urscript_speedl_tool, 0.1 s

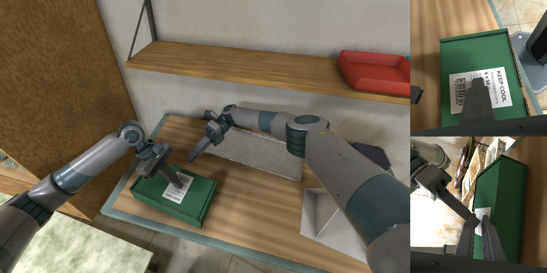R -60 579 433, -67 33 -66, 14 94 31, 12. L -98 610 336, 49 85 -21, -40 1 -91, 0. Base. Head 0 46. Camera 1541, 0 72 69, 100 0 0

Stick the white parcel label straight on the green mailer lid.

speedl(in_tool([0.000, 0.000, 0.000, 0.00, 0.00, 0.00]), a=5) # right
rq_move(231) # right
speedl(in_tool([0.020, -0.013, -0.044, 0.00, 0.00, 0.00]), a=5) # left
rq_move(255) # left
set_base([0.000, 0.000, 0.00])
set_head([0.00, 0.00])
